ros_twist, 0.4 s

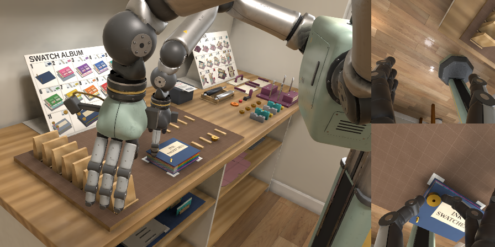R 521 -41 70, 0 0 -100, 17 -99 0, 29, tips 0 -25 145, 23 103 129, 0 22 146, -23 103 129. L 494 404 269, 0 0 -100, 0 -100 0, 126, tips 0 76 145, 23 -74 147, 0 -74 147, -23 -74 147. Base. Camera 355 875 610, 8 -90 -43, -98 -16 14

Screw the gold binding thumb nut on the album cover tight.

right_twist: {linear: {x: 0.001, y: -0.003, z: 0.000}, angular: {x: -0.01, y: 0.00, z: 2.07}}
right_gripper: {position: 0.023}
right_thumb: {thumb_x: 0.000, thumb_y: 0.012, thumb_z: 0.000}
right_index: {index_x: 0.000, index_y: 0.000, index_z: 0.000}
right_middle: {middle_x: 0.000, middle_y: -0.010, middle_z: 0.002}
right_ring: {ring_x: 0.000, ring_y: 0.000, ring_z: 0.000}
left_twist: {linear: {x: 0.000, y: 0.000, z: 0.000}, angular: {x: 0.00, y: 0.00, z: 0.00}}
left_gripper: {position: 0.126}
left_thumb: {thumb_x: 0.000, thumb_y: 0.000, thumb_z: 0.000}
left_index: {index_x: 0.000, index_y: 0.000, index_z: 0.000}
left_middle: {middle_x: 0.000, middle_y: 0.000, middle_z: 0.000}
left_ring: {ring_x: 0.000, ring_y: 0.000, ring_z: 0.000}
cmd_vel: {linear: {x: 0.000, y: 0.000}, angular: {z: 0.000}}
